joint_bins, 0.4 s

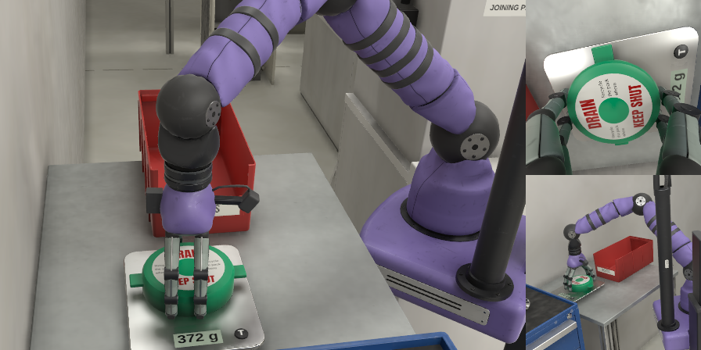R joints -37 43 50 85 -34 69 -34, 262 505 888, 0 0 -100, -59 81 0, 118, tips 19 -67 147, 18 67 147, -18 67 148, -18 -66 148. Torso joints 427. Camera -201 1101 1481, 44 -75 -50, -84 -54 6

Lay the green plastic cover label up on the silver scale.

128 128 128 128 128 128 128 255 128 121 126 128 134 127 128 135 126 128 122 126 128
